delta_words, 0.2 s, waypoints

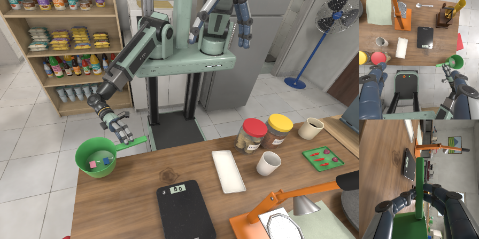R -167 555 425, 68 20 -71, 17 -98 -11, 10, tips 0 -13 145, 12 15 147, -12 13 146. L 112 157 451, -4 97 -23, -96 -10 -27, 126, tips 0 75 145, 12 -74 147, -12 -74 147. Camera 691, 5 70 71, 100 -7 0

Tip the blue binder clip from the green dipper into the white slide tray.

R right 127 down 8 away 36 tipaway 9 ccw 19 tipleft 18 close 10t500526485i500476489m500479491 L right 0 tipaway 0
